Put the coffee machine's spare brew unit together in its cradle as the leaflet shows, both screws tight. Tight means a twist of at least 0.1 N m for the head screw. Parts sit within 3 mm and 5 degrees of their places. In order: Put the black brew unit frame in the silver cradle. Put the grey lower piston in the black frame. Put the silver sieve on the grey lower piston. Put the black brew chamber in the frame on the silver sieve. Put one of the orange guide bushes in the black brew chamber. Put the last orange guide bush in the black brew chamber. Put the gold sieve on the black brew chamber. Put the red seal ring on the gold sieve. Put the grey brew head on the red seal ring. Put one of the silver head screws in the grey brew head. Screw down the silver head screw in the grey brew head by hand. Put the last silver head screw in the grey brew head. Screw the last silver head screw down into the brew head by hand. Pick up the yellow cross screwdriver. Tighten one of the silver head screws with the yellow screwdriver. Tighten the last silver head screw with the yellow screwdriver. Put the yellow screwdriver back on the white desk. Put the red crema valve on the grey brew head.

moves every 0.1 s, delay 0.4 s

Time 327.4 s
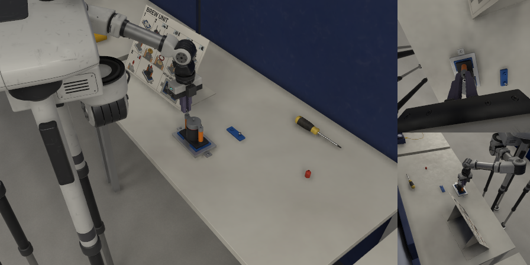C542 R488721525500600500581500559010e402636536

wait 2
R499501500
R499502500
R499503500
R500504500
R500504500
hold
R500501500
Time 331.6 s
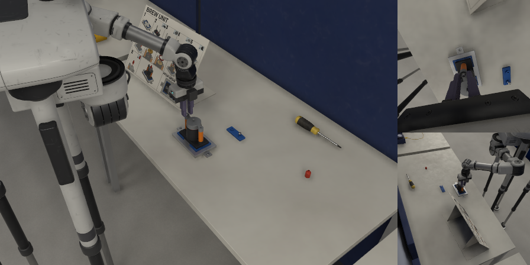C542 R489724523500600500585500553016e404638538

hold
hold
hold
hold
R500500500500503500500
R500500500500522500500
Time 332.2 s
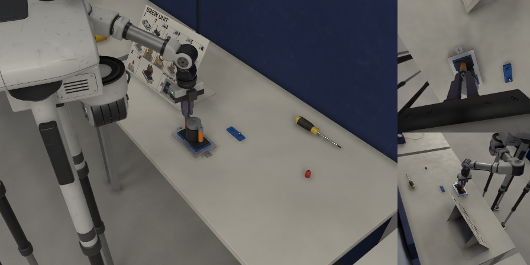C542 R489724523500600500586500551010e405638538

R500500500500543500500e499507501
R500500500500556500500
R500501501500558500500
R501501501500559500500
R501501500500559500500
R501500500500559499500
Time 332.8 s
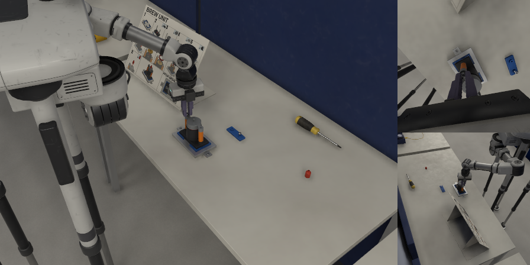C542 R489724523500600500597500524010e404639538

R501501499500558499500
R502501499500558499500e498509501
R502501498500559500500
R502501498499559500500
R502502498499559500500
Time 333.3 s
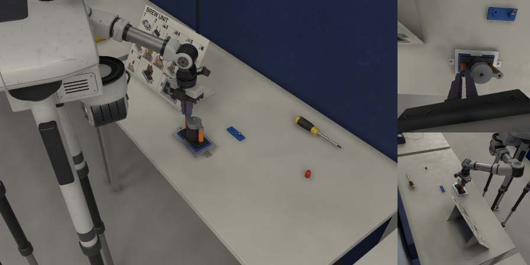C542 R489724524500600500572501431010e404641538

R502502498499559499500
R503502498499559499500
R503502497499559500500
R503502497499559500500
R502503497499559500500e499510502
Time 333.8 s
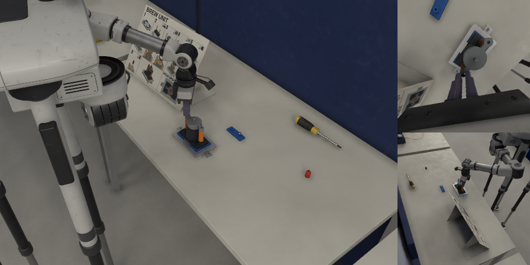C542 R489724524500600501480501402010e403643539

R502503497498558500500
R502503497498558500500
R501502497499559500500
R501502496499559500500
R501502496499559500500
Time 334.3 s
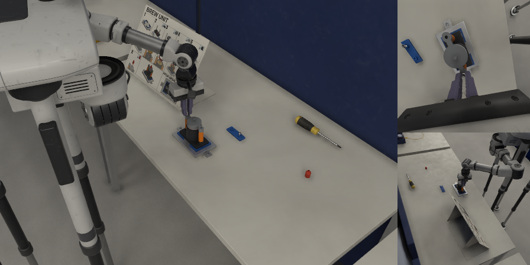C542 R489724524500600501406500465010e403645539

R501502497499559500500
R500502497499559500500
R500502498499559500500e499506500
R500501498499555500500
R500501498500536500500
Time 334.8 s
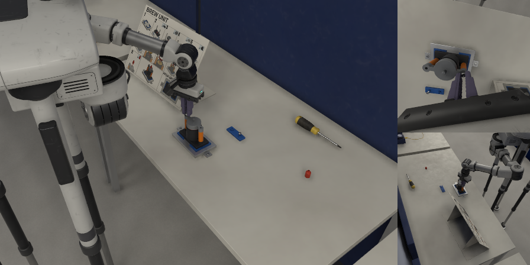C542 R490724524500600501420499560010e403647539

R500501499500515500500
hold
hold
hold
R500501499500500500515
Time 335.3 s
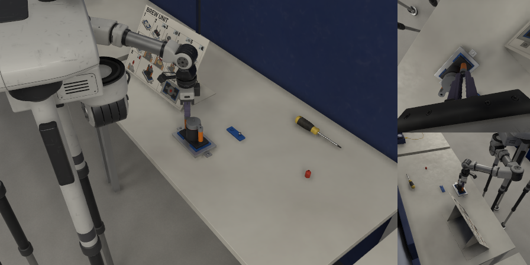C542 R489724523500600500498500600010e402648539

R500501499500500500506
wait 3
R500500500
R500500500500488500500
R500500500500466500500
R500500500500449500500
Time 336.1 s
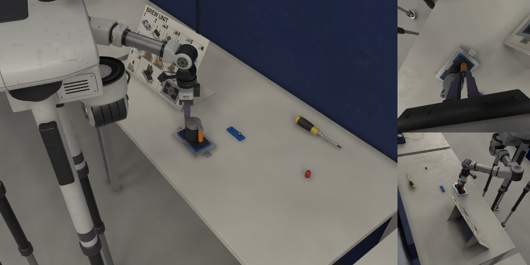C542 R489724523500600500501500600016e402648539

R500499500500442500500
R500500500500442500500
R501500500500442500500e500502501
R500501500500442500500
R500500500500441500500
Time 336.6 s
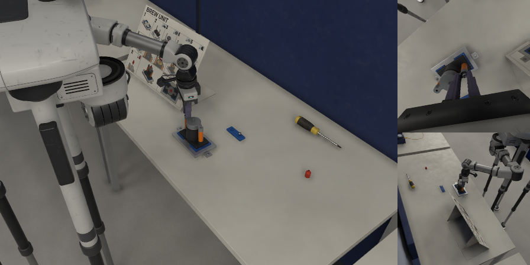C542 R489724523500600500463500593016e402648539

R500500499500441500500
R501500500500441500500
R500500500500442499500
R500500500500442499500
R499500500500441500500
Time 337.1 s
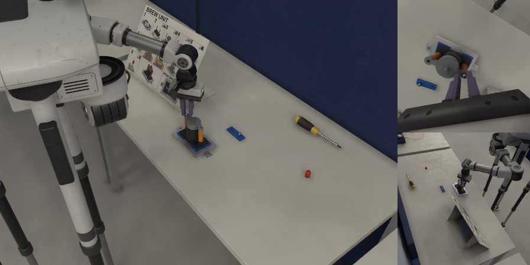C542 R490724523500600500402500518016e403647539

R500500500500441500500
R500500500500441500500
R500500499500442500500
R500500500500442500500
R500500500500442500500e500500500
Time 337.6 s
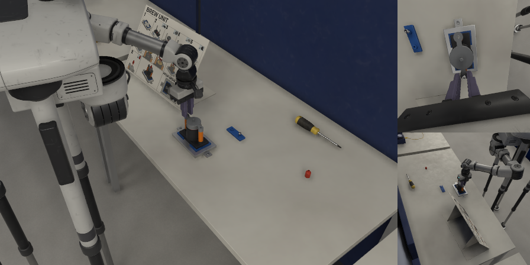C542 R490724523500600500432500426016e403645539

R500500500500441500500
R500500500500441500500
R500500499500442500500
R500500499500442500500
R500500499500442500500
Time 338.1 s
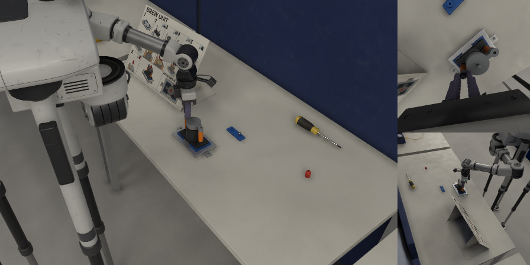C542 R490724523500600500526500403016e404643539

R501500500500441500500
R500500500500441500500e500497499
R500500500500441500500
R500500500500454500500
R500500500500475500500
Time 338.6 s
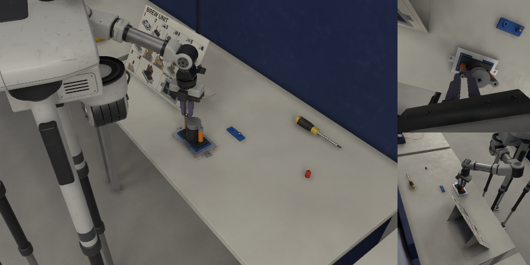C542 R489724523500600500596500471016e404641538

hold
hold
R500500500500500500485
hold
hold
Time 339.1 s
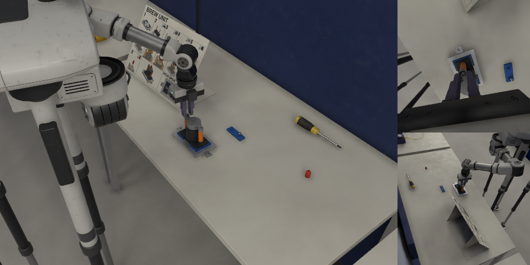C542 R489724523500600500586500550016e404639538

hold
hold
hold
R500500500500513500500
R500500500500534500500
R500500500500551500500
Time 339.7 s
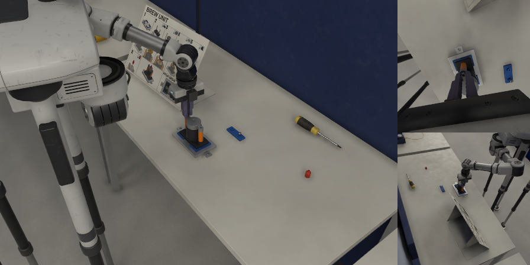C542 R489724523500600500586500551010e404639538

R500500500500557500500
R500500500500558499500
R501500500500559499500
R501500500500559499500e498508501
R502500500500559499500
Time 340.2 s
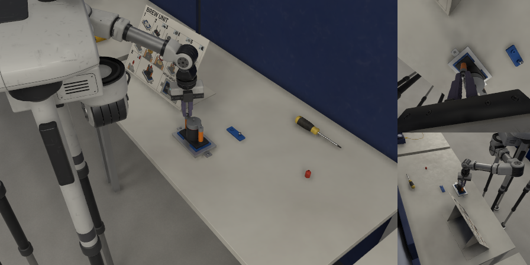C542 R489724523499600500600501505010e404640538

R502501499500558499500
R502501499500559499500
R502501498499559500500
R502502498499559500500
R502502498499559500500
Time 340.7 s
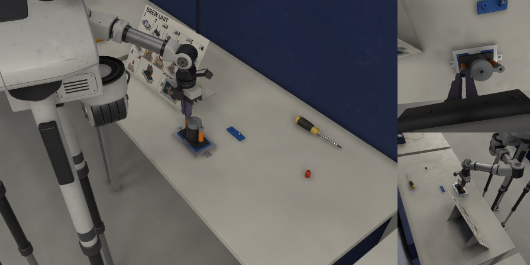C542 R489724524500600501557501418010e403642538

R503502498499559499500e499509501
R503502497499559499500
R503503497499559499500
R502503497499559500500
R502503497499558500500
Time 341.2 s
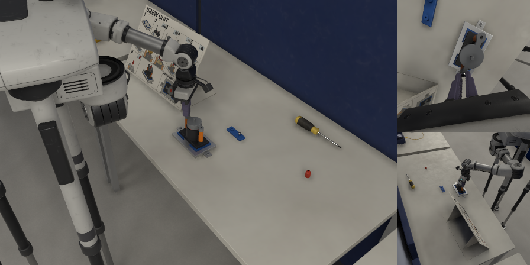C542 R489724524500600501461500408010e403643539

R502503496499558500500
R501503496498559500500
R501502496498559500500
R501502496499559500500
R501502496499559500500
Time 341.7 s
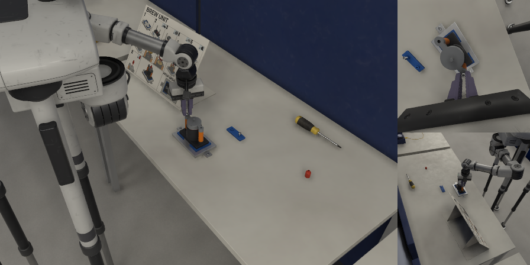C542 R490724524500600501401500484010e403645539

R501502496499559500500e500507501
R501502497499559500500e500508501
R501502497499559500500
R501501498499547500500
R501501498499525500500
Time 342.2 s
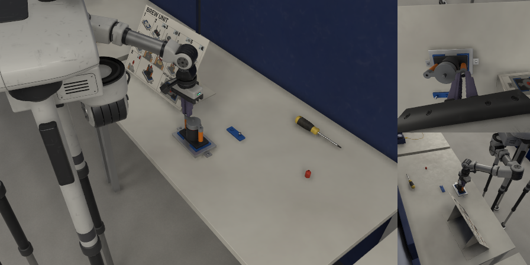C542 R490724524500600501434499575010e403646539

hold
hold
hold
R500500498500500500515
R500500498500500500506
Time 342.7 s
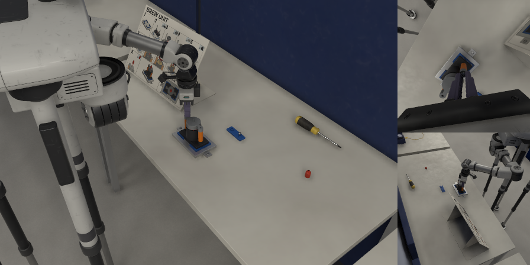C542 R490725523499600500501500600010e402648539

hold
hold
R500500500499487500500
R500500500500466500500
R500500500500449500500
R500501500500443500500
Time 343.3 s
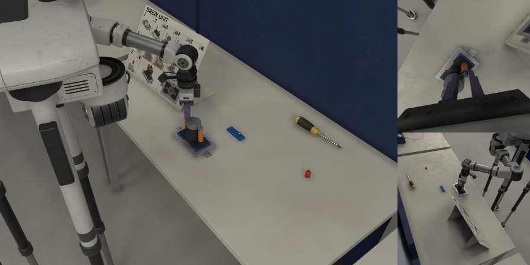C542 R490725523499600500501500600025e403648539

R500501500500441500500e499500500
R500501499500441500500
R500500499500441500500
R500500499500442499500
R500500499500442499500
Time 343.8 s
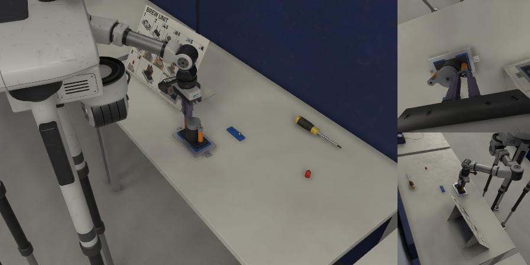C542 R490725523500600500437500578016e403647539

R500500500500442500500e499502501
R500500500500441500500
R500500500500441500500
R499500500500441500500
R500500500500442500500
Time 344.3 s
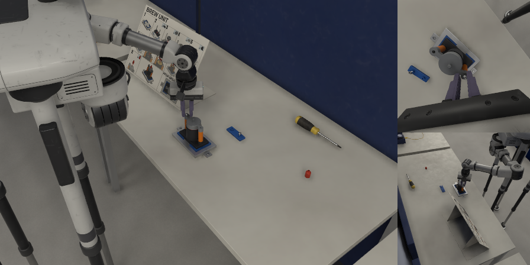C542 R490725523500600500401500488016e403646539

R500500500500442500500
R500500500500442500500
R500500500500441500500
R500500499500441500500
R500500499500441499500
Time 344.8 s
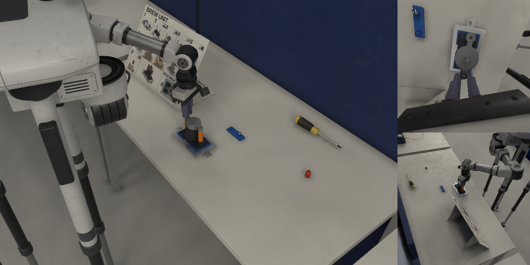C542 R490725523500600500457500410016e403645539

R500500499500442500500
R500501499500442500500
R501501499500442500500e501498500
R500500499500441500500
R500500499500441500500
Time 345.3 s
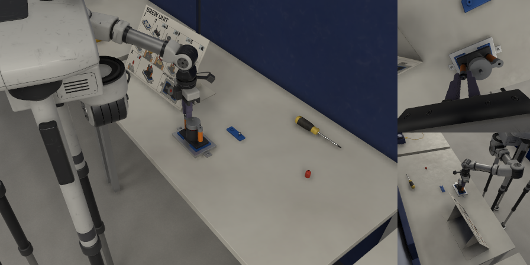C542 R489725523500600501554500416016e403643539

R501500499500441500500
R500501500500442500500e500499500
R500500500500454500500
R500500500500475500500
R500500500
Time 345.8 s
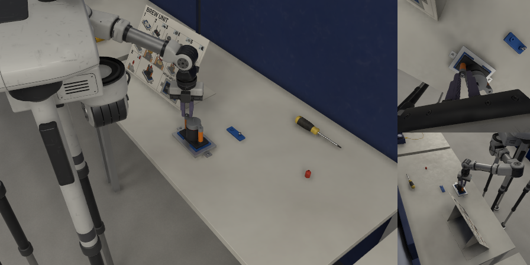C542 R489725523500600501600500501016e404641538

hold
R500500501500500500484
R500500500
hold
hold
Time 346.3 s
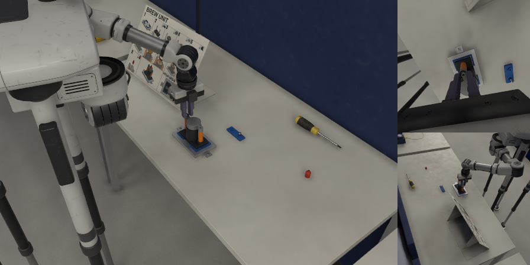C542 R489725523499600500586500551016e404640538

hold
hold
R500500500500512500500
R500500500500534500500
R500500500500551500500
R500500500500558500500
